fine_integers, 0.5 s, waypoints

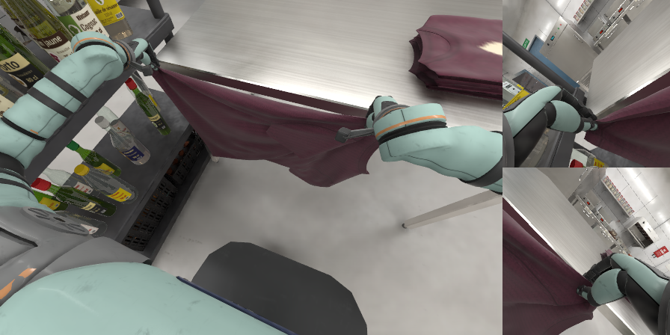R 529 -82 62, 24 0 -97, 97 0 24, 0, tips 13 37 102, 17 49 105, 5 48 105. L 559 525 69, 33 10 -94, -89 -29 -34, 0, tips 12 -33 106, 18 -43 106, 3 -39 106. Base. Head 22 52. Camera 167 30 454, 39 23 -89, 37 -93 -8
52868,-8175,6177,20912,20867,2559,0,1344,3737,10206,1686,4874,10496,509,4824,10466,55897,52463,6870,-22995,16762,-2963,0,1230,-3328,10576,1806,-4266,10568,313,-3933,10600,0,0,0,3837,9088

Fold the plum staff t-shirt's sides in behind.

52998,-8229,6159,20898,20841,2547,0,1734,6344,8638,1663,2677,9359,443,3732,9903,55877,52418,6878,-22959,16741,-2990,43,1787,-7230,8299,1484,-1691,9058,489,-2624,9747,-37,1,1,3836,9085
